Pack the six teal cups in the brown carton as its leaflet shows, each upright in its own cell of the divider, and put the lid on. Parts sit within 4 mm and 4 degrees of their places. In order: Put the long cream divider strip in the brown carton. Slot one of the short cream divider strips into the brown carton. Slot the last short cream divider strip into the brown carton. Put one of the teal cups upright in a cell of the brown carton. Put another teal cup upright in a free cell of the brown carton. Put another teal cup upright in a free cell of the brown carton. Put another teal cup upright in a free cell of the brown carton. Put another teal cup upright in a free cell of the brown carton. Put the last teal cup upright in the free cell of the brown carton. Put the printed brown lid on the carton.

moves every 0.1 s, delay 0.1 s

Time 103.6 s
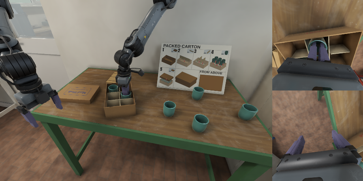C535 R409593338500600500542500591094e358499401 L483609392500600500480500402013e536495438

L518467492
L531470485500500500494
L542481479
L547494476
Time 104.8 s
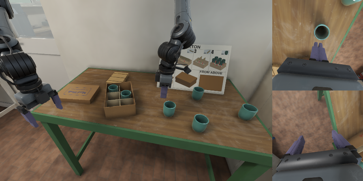C535 R409593338500600500542500591094e358499401 L535597368500600500480500402003e552486431

L510510495
hold
hold
hold
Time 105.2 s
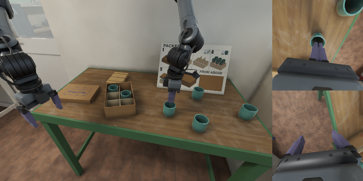C535 R409593338500600500542500591094e358499401 L539600367500600500480500402003e552487429

hold
L500501500
hold
hold
L500505500
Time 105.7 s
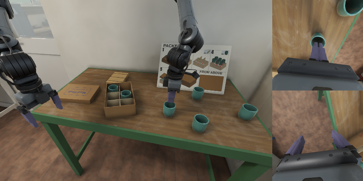C535 R409593338500600500542500591094e358499401 L539600367500600500480500402003e552487429

L500512500
L499517499
L499518499500500499527
L500515500
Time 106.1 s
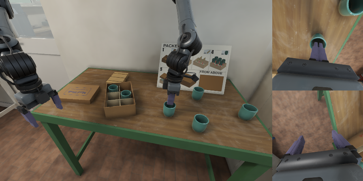C535 R409593338500600500542500591094e358499401 L539606367500600500480500402003e549489426

L500511501
L501506500
hold
hold
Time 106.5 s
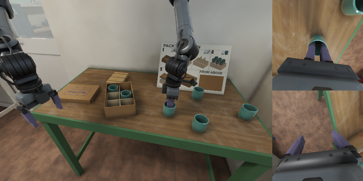C535 R409593338500600500542500591094e358499401 L539610367500600500480500402022e548490425

hold
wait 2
L499488500
L498474501
L495462501
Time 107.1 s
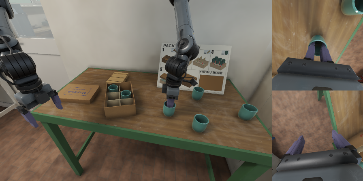C535 R409593338500600500542500591094e358499401 L539606367500600500480500402022e550488428

L487457502
L475461502
L464469504
L455480505
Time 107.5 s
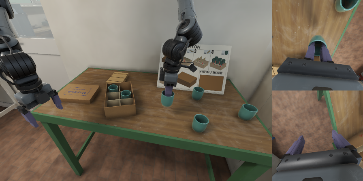C535 R409593338500600500542500591094e358499401 L531589367501600500480500402022e553485433

L451490505
L449496506
L449499506
L450500505
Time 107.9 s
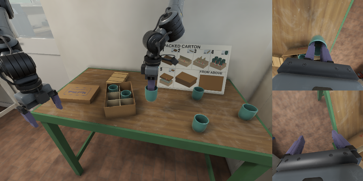C535 R409593338500600500542500591094e358499401 L510585369501600500480500402023e545491433

L449500505
L449500506
L449500506
L450500505
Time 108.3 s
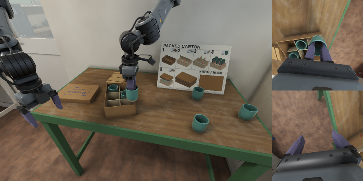C535 R409593338500600500542500591094e358499401 L487585370501600500480500402023e536497431

L453501505
L463504505
L475506503
L488505501
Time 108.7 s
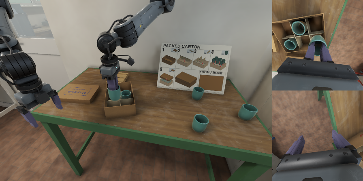C535 R409593338500600500542500591094e358499401 L469587372501600500480500402023e529500426

hold
hold
L500499501
hold
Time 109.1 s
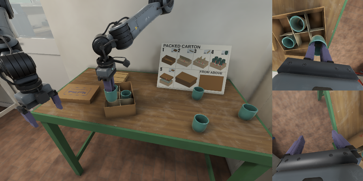C535 R409593338500600500542500591094e358499401 L467587372501600500480500402023e529500425

hold
hold
hold
L500506500
L499514499500500501500
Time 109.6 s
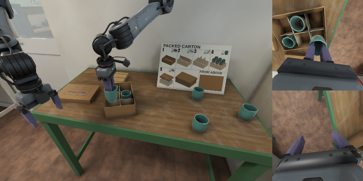C535 R409593338500600500542500591094e358499401 L467588372500600500480500402023e529500425

L499523499
L500530500
L501534500
L501533500
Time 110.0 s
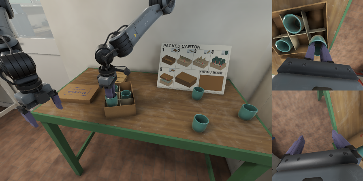C535 R409593338500600500542500591094e358499401 L467601372500600500480500402023e528501418

L500524500
L500514500500500500490
L500507500
L500503500
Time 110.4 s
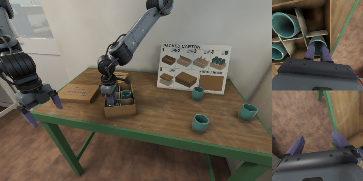C535 R409593338500600500542500591094e358499401 L467609372500600500480500402023e525502415

hold
hold
hold
hold
hold
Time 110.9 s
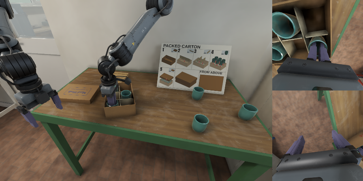C535 R409593338500600500542500591094e358499401 L467609372500600500480500402013e525502415

hold
L501487500500500500503
L504473498
L516467494
L530470490500501500494
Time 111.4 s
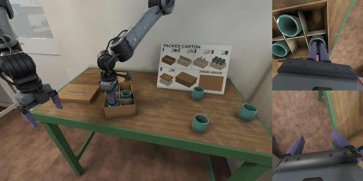C535 R409593338500600500542500591094e358499401 L470599371500600500480500402016e530500419

L542481487
L548493484e517492508
L550499483
L551501483
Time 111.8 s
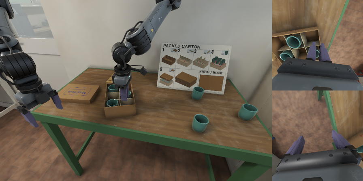C535 R409593338500600500542500591094e358499401 L490595365499600500479500402006e538496423

L551501482
L551501483
L550501484
L550501483
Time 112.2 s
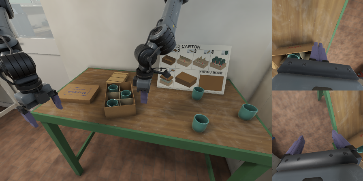C535 R409593338500600500542500591094e358499401 L512595358500600500479500402004e546492421

L550501483
L550500483
L550500483
L550501483
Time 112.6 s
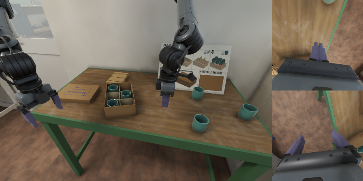C535 R409593338500600500542500591094e358499401 L535595352499600500479500402004e552488416

L550501483
L550501483
L550502483
L547504484500499499500
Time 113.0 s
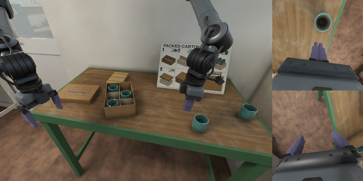C535 R409593338500600500542500591094e358499401 L557596346499600500479500402004e556484408

L534509488
L520513493
L509510497
hold
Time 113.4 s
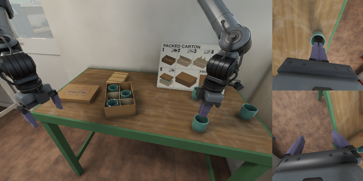C535 R409593338500600500542500591094e358499401 L568600342500600500480500402004e554484400

L501500500
hold
hold
hold
L500506500
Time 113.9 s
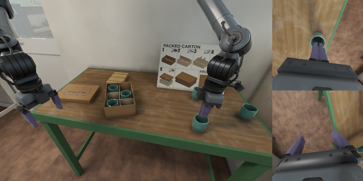C535 R409593338500600500542500591094e358499401 L568600342500600500480500402004e554484400

L500512501
L499517500
L500518500500500500527
L500516499
